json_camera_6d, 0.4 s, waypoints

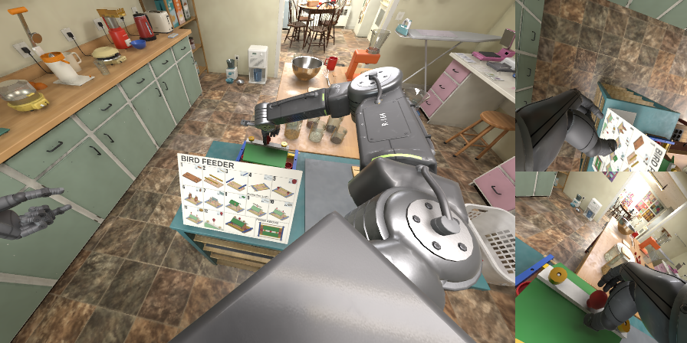R 42 -144 752, 0 62 79, 31 -75 59, 48, tips 13 9 104, 18 70 105, 3 69 106, -11 70 102, -23 72 91. L -424 63 369, 60 -30 74, 32 -76 -57, 25, tips 13 -13 105, 13 -66 106, 6 -37 62, -8 -34 56, -18 -33 50. Base. Head -35 52. Camera 686, 0 -61 -79
{"right": {"position": [0.042, -0.144, 0.752], "rotation": [-0.949, -0.245, 0.196, 0.314, -0.748, 0.585], "gripper": 0.048, "thumb": [0.013, 0.009, 0.104], "index": [0.018, 0.070, 0.105], "middle": [0.003, 0.069, 0.106], "ring": [-0.011, 0.070, 0.102], "little": [-0.023, 0.072, 0.091]}, "left": {"position": [-0.424, 0.063, 0.369], "rotation": [-0.730, -0.583, 0.358, 0.325, -0.755, -0.569], "gripper": 0.025, "thumb": [0.013, -0.013, 0.105], "index": [0.013, -0.066, 0.106], "middle": [0.006, -0.037, 0.062], "ring": [-0.008, -0.034, 0.056], "little": [-0.018, -0.033, 0.050]}, "base": [0.000, 0.000, 0.000], "head": [-0.611, 0.906]}

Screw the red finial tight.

{"right": {"position": [0.044, -0.143, 0.751], "rotation": [-0.872, 0.383, -0.305, -0.490, -0.685, 0.539], "gripper": 0.048, "thumb": [0.013, 0.009, 0.104], "index": [0.018, 0.070, 0.105], "middle": [0.003, 0.069, 0.106], "ring": [-0.011, 0.070, 0.102], "little": [-0.023, 0.072, 0.091]}, "left": {"position": [-0.423, 0.063, 0.369], "rotation": [-0.730, -0.582, 0.358, 0.324, -0.756, -0.568], "gripper": 0.025, "thumb": [0.013, -0.013, 0.105], "index": [0.013, -0.066, 0.106], "middle": [0.005, -0.037, 0.062], "ring": [-0.008, -0.034, 0.055], "little": [-0.018, -0.033, 0.050]}, "base": [0.000, 0.000, 0.000], "head": [-0.608, 0.907]}
